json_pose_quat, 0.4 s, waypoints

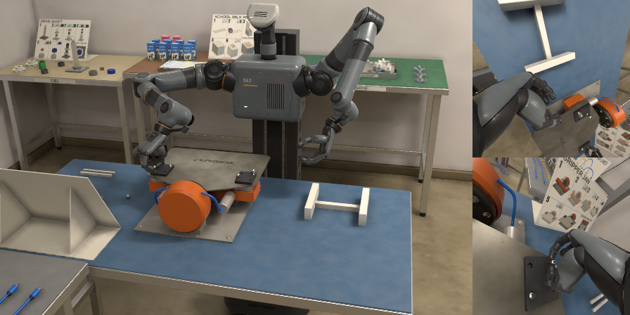R 575 -300 122, -2 -1 -100, 82 -57 -1, 3, tips 16 32 108, 25 57 110, 6 45 63, -14 43 56. L 416 209 172, 49 -86 -14, -15 -24 96, 34, tips 17 -22 124, 26 -72 125, 6 -72 124, -15 -72 121. Base. Camera 2228 515 990, -87 -27 -41, -28 96 -3
{"right": {"position": [0.575, -0.300, 0.122], "rotation": [0.000, 0.885, 0.465, -0.011], "gripper": 0.003, "thumb": [0.016, 0.032, 0.108], "index": [0.025, 0.057, 0.110], "middle": [0.006, 0.045, 0.063], "ring": [-0.014, 0.043, 0.056]}, "left": {"position": [0.416, 0.209, 0.172], "rotation": [0.607, 0.749, 0.097, 0.246], "gripper": 0.034, "thumb": [0.017, -0.022, 0.124], "index": [0.026, -0.072, 0.125], "middle": [0.006, -0.072, 0.124], "ring": [-0.015, -0.072, 0.121]}, "base": [0.000, 0.000, 0.000]}

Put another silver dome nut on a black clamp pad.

{"right": {"position": [0.577, -0.300, 0.126], "rotation": [0.000, 0.885, 0.466, -0.008], "gripper": 0.009, "thumb": [0.017, 0.027, 0.108], "index": [0.025, 0.063, 0.109], "middle": [0.006, 0.045, 0.065], "ring": [-0.014, 0.042, 0.057]}, "left": {"position": [0.416, 0.210, 0.171], "gripper": 0.033, "thumb": [0.017, -0.023, 0.123]}}
